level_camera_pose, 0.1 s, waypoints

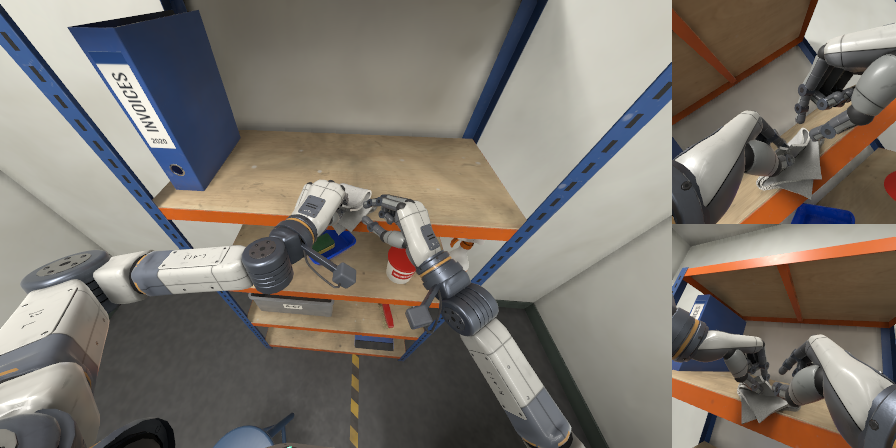R 63 306 306, -65 35 67, 4 -87 50, 5, tips 15 32 125, 15 61 126, 6 44 74, -10 40 66, -21 39 60. L 14 330 350, 32 71 63, -30 71 -64, 0, tips 15 -39 125, 16 -56 127, 7 -44 65, -10 -42 58, -21 -41 53. Camera 1666, 0 74 67, 100 0 0
R516576327435535567504413550005t500500500i500500500m500500500r500500500l500500500 L504582337532571563470571436000t500500500i500500500m500500500r500500500l500500500

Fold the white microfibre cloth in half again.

R516576326435535567504413549005m500500499r500500499 L504583338532570564471572437000t501490497i502512496r500500499
